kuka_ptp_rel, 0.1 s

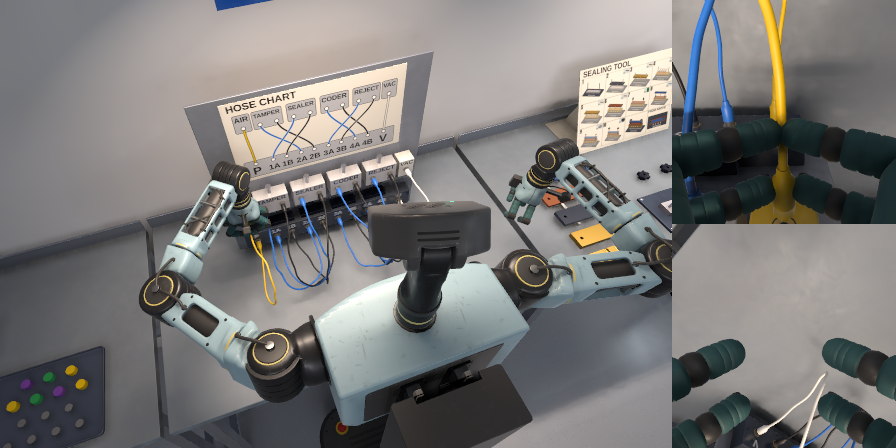R joints 100 110 -94 119 95 -91 -130, 331 -459 221, 9 11 -99, -76 65 0, 40, tips 19 -28 112, 19 28 113, -19 28 112, -19 -28 112. L joints 77 44 -72 87 79 -98 -51, 536 229 198, 2 0 -100, 4 100 0, 0, tips 19 6 108, 19 -8 108, -19 -12 107, -19 12 108. Torso joints 789. Base. Camera -186 193 1115, 58 -17 -80, -33 -94 -4

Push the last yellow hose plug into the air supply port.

R: GRIP(39.5)
L: PTP_REL {A1 0.23, A2 -0.72, A3 -0.03, A4 -1.32, A5 -0.16, A6 0.00, A7 -0.60}
